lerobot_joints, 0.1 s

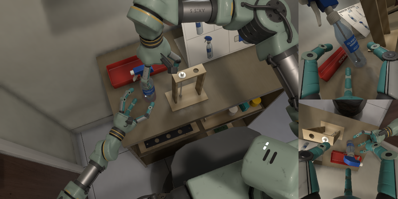R joints 113 -2 -82 75 -114 128 141, 443 93 300, -1 0 -100, 26 97 0, 98, tips 0 -59 147, 49 28 147, -49 28 147. L joints 20 66 -50 123 -104 -10 -106, 471 177 94, 68 -73 -3, -73 -68 1, 94, tips 0 61 148, 45 -26 148, -45 -26 148. Torso joints 357. Base. Camera 83 176 883, 42 -5 -90, -32 -94 -10
{"right_j1.pos": 113.4, "right_j2.pos": -2.4, "right_j3.pos": -81.9, "right_j4.pos": 75.0, "right_j5.pos": -114.2, "right_j6.pos": 128.0, "right_j7.pos": 140.7, "right_grip.pos": 69, "right_thumb_x.pos": 0.0, "right_thumb_y.pos": -58.7, "right_thumb_z.pos": 146.8, "right_index_x.pos": 48.9, "right_index_y.pos": 28.4, "right_index_z.pos": 146.8, "right_middle_x.pos": -48.9, "right_middle_y.pos": 28.4, "right_middle_z.pos": 146.8, "left_j1.pos": 19.6, "left_j2.pos": 65.8, "left_j3.pos": -50.2, "left_j4.pos": 122.5, "left_j5.pos": -103.9, "left_j6.pos": -10.2, "left_j7.pos": -105.6, "left_grip.pos": 66, "left_thumb_x.pos": 0.0, "left_thumb_y.pos": 60.9, "left_thumb_z.pos": 148.0, "left_index_x.pos": 45.3, "left_index_y.pos": -26.3, "left_index_z.pos": 147.7, "left_middle_x.pos": -45.3, "left_middle_y.pos": -26.3, "left_middle_z.pos": 147.7, "t1.pos": 356.7, "forward.pos": 0.0, "left.pos": 0.0, "turn_left.pos": 0.0}

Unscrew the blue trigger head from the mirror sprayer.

{"right_j1.pos": 113.1, "right_j2.pos": -6.0, "right_j3.pos": -84.2, "right_j4.pos": 65.8, "right_j5.pos": -115.7, "right_j6.pos": 127.4, "right_j7.pos": 141.1, "right_grip.pos": 59, "right_thumb_x.pos": 0.0, "right_thumb_y.pos": -53.7, "right_thumb_z.pos": 146.8, "right_index_x.pos": 35.9, "right_index_y.pos": 20.4, "right_index_z.pos": 145.8, "right_middle_x.pos": -35.9, "right_middle_y.pos": 20.4, "right_middle_z.pos": 145.8, "left_j1.pos": 20.2, "left_j2.pos": 60.8, "left_j3.pos": -49.1, "left_j4.pos": 120.0, "left_j5.pos": -105.6, "left_j6.pos": -7.8, "left_j7.pos": -107.1, "left_grip.pos": 70, "left_thumb_x.pos": 0.0, "left_thumb_y.pos": 63.9, "left_thumb_z.pos": 147.0, "left_index_x.pos": 55.3, "left_index_y.pos": -32.3, "left_index_z.pos": 146.7, "left_middle_x.pos": -55.3, "left_middle_y.pos": -32.3, "left_middle_z.pos": 146.7, "t1.pos": 356.4, "forward.pos": 0.1, "left.pos": 0.1, "turn_left.pos": 0.0}
